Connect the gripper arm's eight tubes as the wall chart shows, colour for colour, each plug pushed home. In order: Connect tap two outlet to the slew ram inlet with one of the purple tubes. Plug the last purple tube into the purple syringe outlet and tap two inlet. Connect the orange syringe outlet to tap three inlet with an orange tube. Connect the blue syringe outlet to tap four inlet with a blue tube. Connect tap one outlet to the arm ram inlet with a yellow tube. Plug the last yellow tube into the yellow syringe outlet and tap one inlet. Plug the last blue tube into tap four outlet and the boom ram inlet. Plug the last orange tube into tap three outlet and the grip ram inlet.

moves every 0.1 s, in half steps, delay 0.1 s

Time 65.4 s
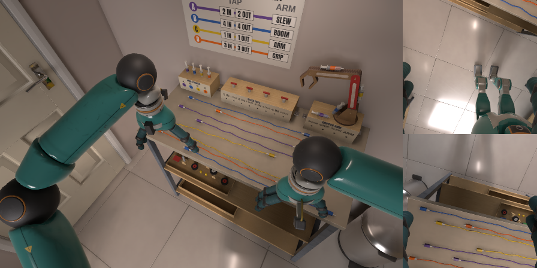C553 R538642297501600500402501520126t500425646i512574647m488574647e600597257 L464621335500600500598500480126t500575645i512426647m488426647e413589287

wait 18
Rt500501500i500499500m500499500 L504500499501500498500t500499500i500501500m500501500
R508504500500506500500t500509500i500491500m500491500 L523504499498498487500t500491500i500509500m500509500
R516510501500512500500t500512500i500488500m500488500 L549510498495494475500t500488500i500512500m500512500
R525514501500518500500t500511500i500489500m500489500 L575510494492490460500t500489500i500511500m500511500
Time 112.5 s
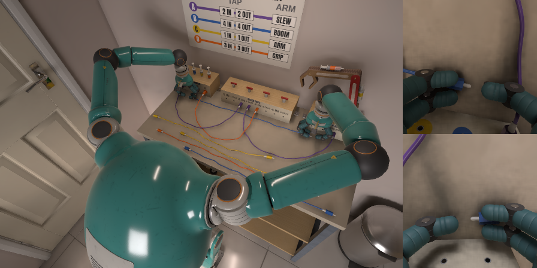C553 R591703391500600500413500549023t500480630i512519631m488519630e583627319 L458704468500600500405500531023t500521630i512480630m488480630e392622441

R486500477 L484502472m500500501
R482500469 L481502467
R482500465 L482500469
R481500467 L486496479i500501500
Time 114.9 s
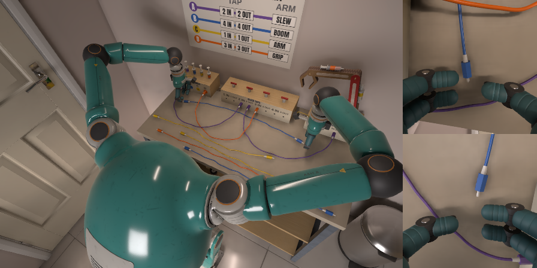C553 R583694380500600500553500585023t500480630i512519631m488519630e583621306 L455695459500600499468500405023t500520630i512481630m488481631e387614438

R503500503500528500500
R501500503500516500500 L500500500500498500500
R499500502500508500500
hold
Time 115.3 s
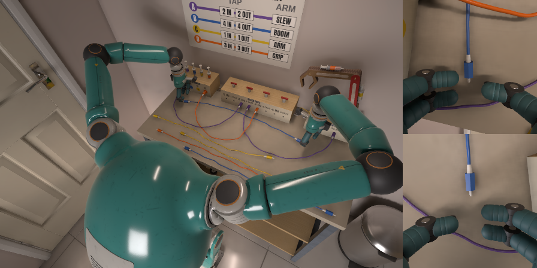C553 R583694381500600500571500570023t500480630i512519631m488519630e583621308 L455695460500600500475500403023t500520630i512481630m488481631e388614438

R500500500
hold
R499502504
R487512515503500497500
R477522528506502494500 L504504501500498500500
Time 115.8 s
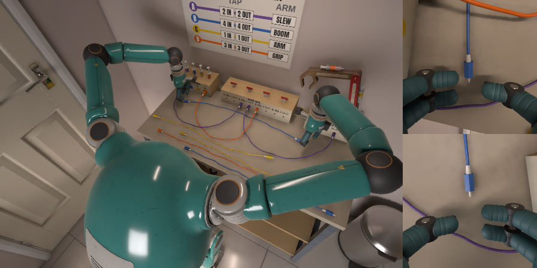C553 R583694382500600500572500569023t500480630i512519631m488519630e583621308 L455695460500600500475500403023t500520630i512481630m488481631e388614438

R472526535506502494500 L514522502500486500500
R475526534506502494500 L524538503500478500500e531504508
R479532527 L523542501500484500500
R484534518 L515534498
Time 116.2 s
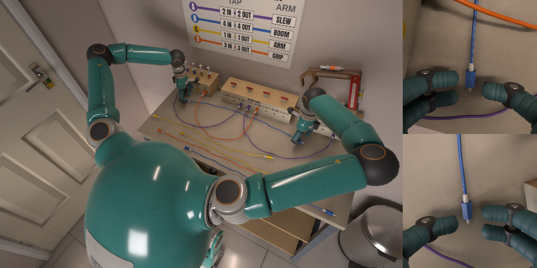C553 R578699388505600504573494568023t500480630i512519631m488519630e583622314 L458700460500600500483500401023t500520630i512481630m488481631e391615439

R491526508 L507526498
R497514503 L503516499
R500508500 L500508500
hold
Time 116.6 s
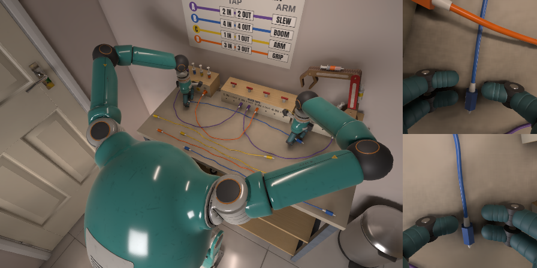C553 R575704391505600505573493568023t500480630i512519631m488519630e583624317 L460706460500600500486500401023t500520630i512481630m488481631e395617440

hold
Rt500504500i500495500m500495500 Lt500495500i500505500m500505500
hold
Rt500504500i500495500 Lm500505500
Rt500503500i500495500m500495500 Lt500497500i500505500m500505500
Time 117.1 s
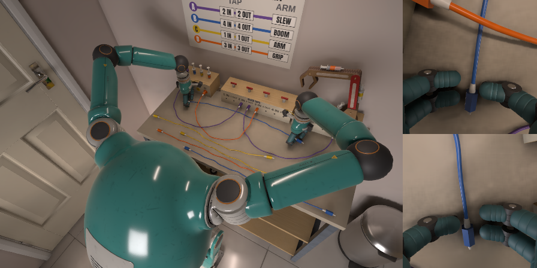C553 R575705391505600505573493568017t500482629i512516631m488516630e583624317 L460706460500600500486500401016t500517630i512484630m488484631e394617440

Rt500503500i500495500m500495500 Lt500497500i500505500m500505500
Rt500503500i500495500m500495500 Lt500497500i500505500m500505500
R500500500t500503500i500495500m500495500 Lt500501500i500505500m500501500
Rt500501500i500495500m500500501 Li500505500m500499500
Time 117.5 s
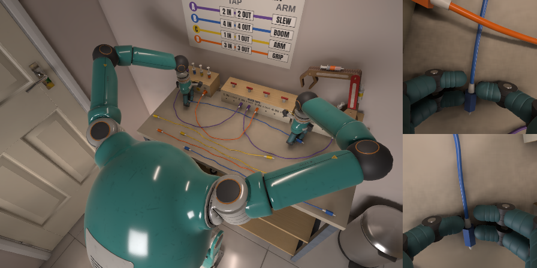C553 R576705391505600505573493568008t500486629i512511631m488511630e583624317 L460706460500600500486500401009t500514630i512489630m488488631e394617440

Rt500498500i500495500m500501500 Li500505500
Rt500503498i500498498m500497498 Lt500496498i500502499m500504499
Lt500488493i500506495m500510495
Ri500500499m500496499 Lt500482489i500511492m500515492
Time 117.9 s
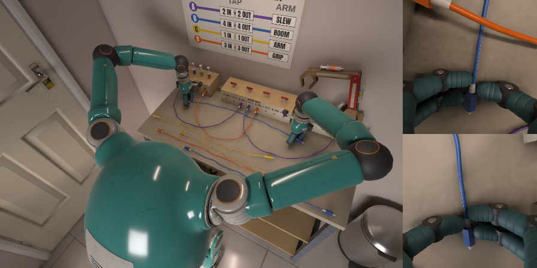C553 R576705391505600505573493568005t500486629i512506630m488511631e583624317 L460706460500600500486500401007t500515629i512494631m488488631e394617440

R500498500t500503499 L500498500
R500488500 L500488500t500486491i500509495
R496474499500498500500i500499500m500496499 L498474499500504500500t500486490m500514493
R484454499500488500500t500502499e495480494 L492450498500516500500t500485490i500508495
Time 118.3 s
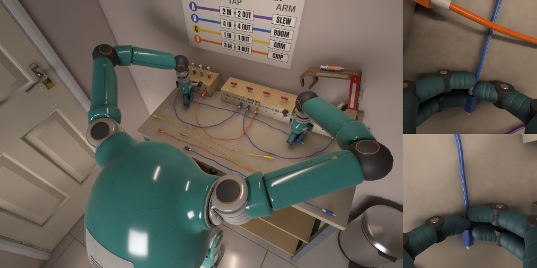C553 R576704391505600505573493568002t500489628i512506629m488509631e583624317 L460705460500600500486500401000t500511629i512497628m488490629e394617440

R468442501500474500500t500503499i500498500m500496499e493472496 L487436496500532500500m500514493
R459442504498454499500t500504498i500498499m500496498 L487442496502552501500i500509495
R457454510496440499500t500505498i500497499m500495498 L488458498501566503500
R462472513494432498500m500494497 L491476501501572503500e489494495
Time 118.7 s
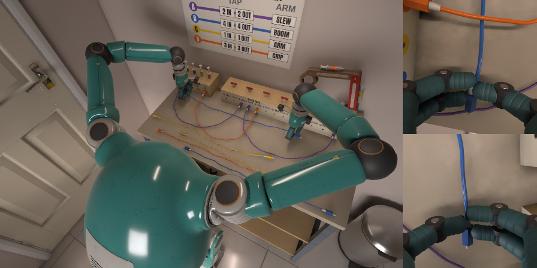C553 R570693391505600506558493581001t500489629i512505630m488508631e581619316 L458693459500600501463501407000t500511629i512497628m488490630e389613438

R468484515495430496500t500506497i500496498 L495488503501572503500t500483488i500510493m500516492
R472492514497430497500m500493497 L496494501501572503500i500511493
R472496516496430499500t500507496i500496498e495498524 L497496501501574503500
R474500517496432499500t500508496i500495498m500492496e494498525 L495500503501574504500t500482487m500517491
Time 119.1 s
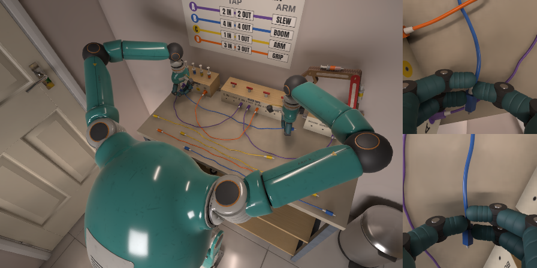C553 R563688394504600505511495599000t500489629i512505630m488508631e581619320 L456689460499600502421501439000t500511629i512498629m488490630e387613437

R474500517496432499500t500508495i500495497e495500524 L497502503501574504500
R474504517496430499500t500509495m500491495e495502524 L497504503501572504500
R473506519498430499500i500495497e494504525 L499504504501572503500
R474508523498430499500e493506529 L498508508499572504500
